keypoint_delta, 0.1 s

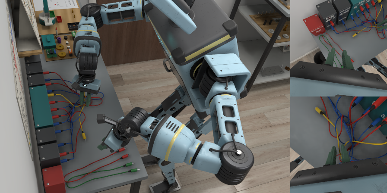R -132 1047 925, -4 98 -21, -98 0 20, 16. L -29 935 641, -46 87 18, 38 1 93, 23. Base. Camera 1110, 9 72 69, 99 -13 0

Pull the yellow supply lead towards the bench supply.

R500502499499500500499500500 L500500500 B500500500
